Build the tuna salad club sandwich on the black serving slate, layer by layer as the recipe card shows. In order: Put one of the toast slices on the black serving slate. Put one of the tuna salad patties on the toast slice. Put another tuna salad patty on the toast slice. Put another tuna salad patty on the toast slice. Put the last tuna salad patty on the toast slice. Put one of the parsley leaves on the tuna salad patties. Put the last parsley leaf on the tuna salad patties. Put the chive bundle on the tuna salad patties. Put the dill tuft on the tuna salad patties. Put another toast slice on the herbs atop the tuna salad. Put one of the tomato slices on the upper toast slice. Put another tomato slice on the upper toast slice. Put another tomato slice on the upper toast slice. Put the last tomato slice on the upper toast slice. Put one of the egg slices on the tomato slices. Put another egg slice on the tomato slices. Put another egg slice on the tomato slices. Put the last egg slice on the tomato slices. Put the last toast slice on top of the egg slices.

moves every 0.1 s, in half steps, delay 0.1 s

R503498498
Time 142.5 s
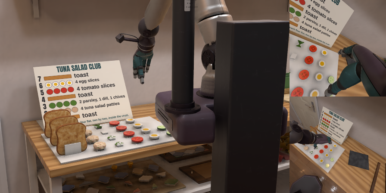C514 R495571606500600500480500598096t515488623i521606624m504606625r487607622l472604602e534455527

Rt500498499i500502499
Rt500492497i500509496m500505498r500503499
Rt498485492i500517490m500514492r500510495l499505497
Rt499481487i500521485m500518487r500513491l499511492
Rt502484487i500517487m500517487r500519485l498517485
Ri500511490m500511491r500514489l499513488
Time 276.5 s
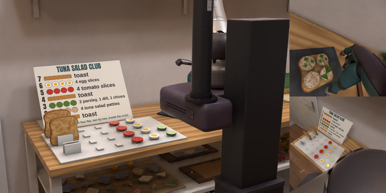C514 R560607692500600500491500600069t515490624i515605624m507544574r490540565l479538559e562492603

hold
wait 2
R497498495t500502501i499499501
R482496478500504504500t500516501i499488501
R462494457500512507500i500489501
R439494430500520512500t501511500i500487494
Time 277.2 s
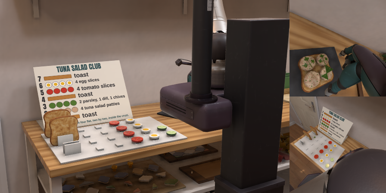C514 R559607692500600500492500600065t514492624i515599625m507544574r490540566l479538559e562492603

R418492412501526513500i500488487
R406492403501528513500i501487483
R400492401500528512500t500500497i500496492
R394492403501526509500t500506493i500497495e424460464
R389494406499526505500t500511484i500499498e404468462
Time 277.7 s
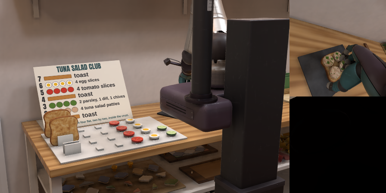C514 R543606676491600502509499600042t516504624i516579609m507544574r490540566l479538559e556483597

R385498411498524501500t500510485i500501500e384476458
R384502413499524498500t500509498i501493498m500500499r500500499l500501500
R382506413500522496500t499497503i500499500m499500500r500501500
R381508411499522494500t500500498i500499499
R381508411498522492500t501499494i500503500
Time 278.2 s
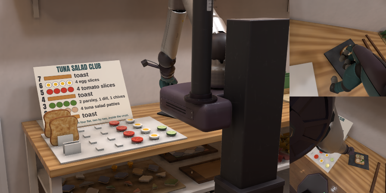C514 R517606656490599504528499596029t515516613i516575607m506544574r490540566l478539559e530477586

R383508414496522493500t501501495i500502500
R384510416495522491500r500499500
R383510419495520491500
R380510418494520490500
R381510420494520490500
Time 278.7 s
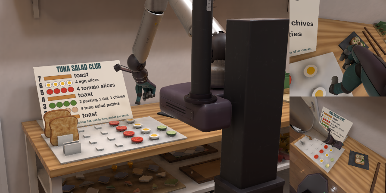C514 R495608641495600503541499591029t516516607i516577607m506544574r490540566l478539559e518479581

R380510421494520490500
R381512423493520488500
R379514424493520488500
R380516425491518489500
R378518427491518489500e424580478
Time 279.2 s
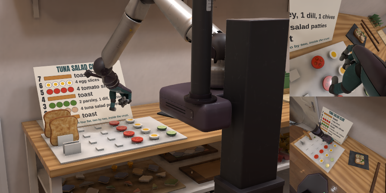C514 R470610625503600499553499585029t516516607i516577607m506544574r490540566l478539559e505488579

R378520427491518489500e422588472
R378520427491518489500e421600466
R378520427491518489500e423612462
R382522429489518490500e426626456
R387524430490518492500
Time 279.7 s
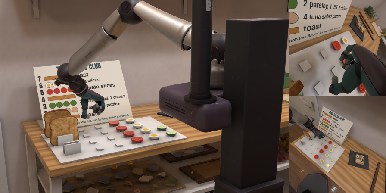C514 R442615608512599491565499576029t516516607i516577607m506544574r490540566l478539559e486512571

R411526442491514494500
R438526456495510496500
R469516476
R489508490
hold
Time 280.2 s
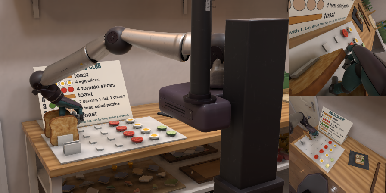C514 R426620598515598485571500570029t516516607i516577607m506544574r490540566l478539559e478531564

R502500499500500500500
hold
hold
hold
hold
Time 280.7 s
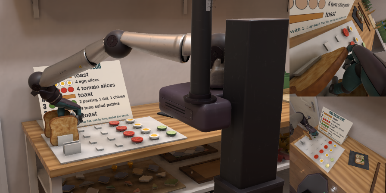C514 R426620598515598485571500570029t516516607i516577607m506544574r490540566l478539559e478532563

hold
R504496500
R507496500
hold
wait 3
R505516497
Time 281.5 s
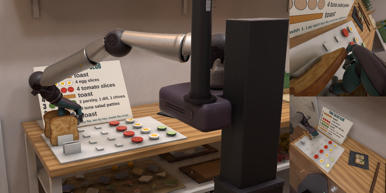C514 R426620599515598485571500570029t516516607i516577607m506544574r490540566l478539559e478531564

R507532496
R509546495
R507548496
R507544496
R505536497
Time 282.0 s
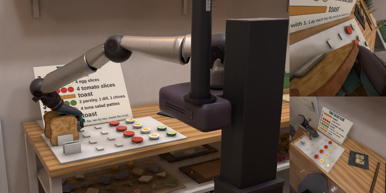C514 R427627598516598485571500570029t516516607i516577607m506544574r490540566l478539559e478536563

R505522497
R503510498
hold
hold
hold
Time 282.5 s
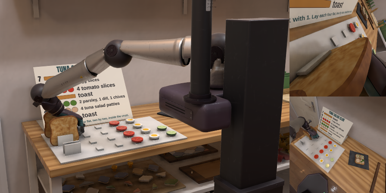C514 R427631598515598485571500570029t516516607i516577607m506544574r490540566l478539559e478540563

Rt500506499i500494500
Rt501513499i501488500
Ri501488500
Rt501506500i501492500
Rt500498499i501498499m501500499r500500499
Rt500500498i501497497m501500497r500500497l501500498
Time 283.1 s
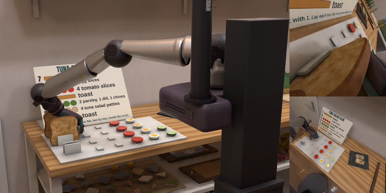C514 R427631598515598485571500570019t517523608i517570609m506544574r490540566l478539559e478540563

hold
Rt500505498i500496499m500500497r500500497l500500497
Ri500495499m500500497r500500497
Rt501505498i501494499m500500497r500500497l500500498
Rt501505498i501493498m500500497r500500497l501501498
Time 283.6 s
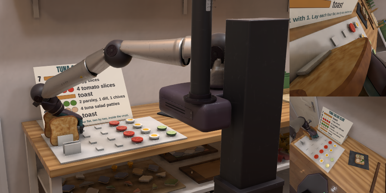C514 R427631598515598485571500570020t516522607i517570607m507544569r490540562l479540556e478540563

Rm500500497r500500497l501501498
hold
Rt500505498m500500497r500501498l500500498
hold
R503484498
R503458498m500501498r499501499l500501499
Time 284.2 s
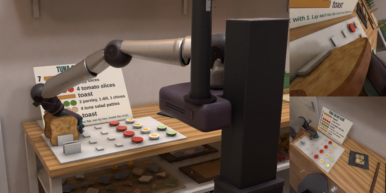C514 R427631598515598485571500570020t517522607i517570608m507544564r491541558l479540552e478540563

R513428506498498501500
R531410516498494501500
R560414536500488500500t500506498r500501499e534370538
R590434555500482500500e546370545
R611458571500480500500
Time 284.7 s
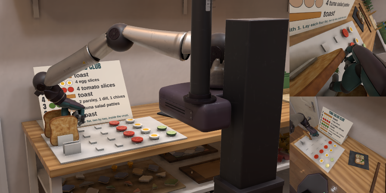C514 R431619600515598485569500572020t517522607i517570608m507545563r490541557l478541551e481524567

R623478580500478500500
R627490582500476500500
R626496580500476500500
R623498580500476500500e563440539
R620498579500476500500e560448534
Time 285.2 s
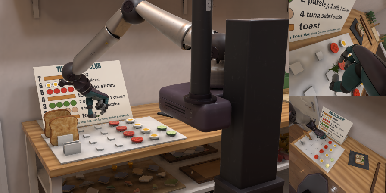C514 R457614618518598488555500583020t517522607i517570608m507545563r490542556l478541551e497500580

R619498580500476500500e558454530
R618498578500476500500
R618498578500476500500
R617496577500476500500
R619496577502476499500
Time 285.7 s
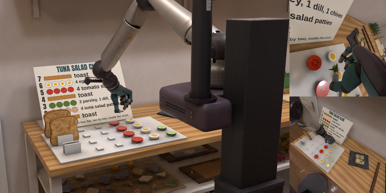C514 R478614633519598491542501591020t517522607i517570608m507545563r490542556l478541551e507492585

R623498575502476499500
R626500576500476500500e558480523
R628500577500476500500
R628498579500476500500
R628498579501476502500
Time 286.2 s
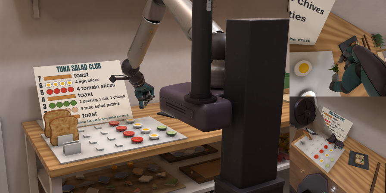C514 R506614651521598495524500597020t517522607i517570608m507545563r490542556l478541551e523487591

R625500579501476502500
R624500577501478502500
R621496576500478500500
R620494579500476500500
R616494579500476500500
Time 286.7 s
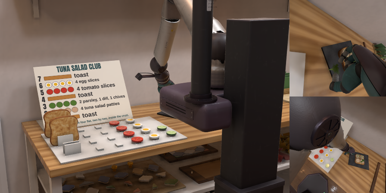C514 R528614666521598498509501600020t517522607i517570608m507545563r490542556l478541551e533487596

R615502578501476502500
R603510569503480501500
R586516553503484501500
R557516533
R531508516
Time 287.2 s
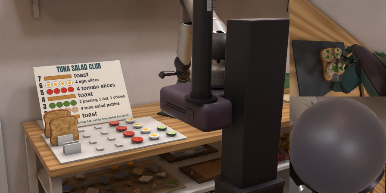C514 R551615681521598501493500600020t517522607i517570608m507545563r490542556l478541551e547491602

R512504504500498500500
hold
hold
hold
R500512500
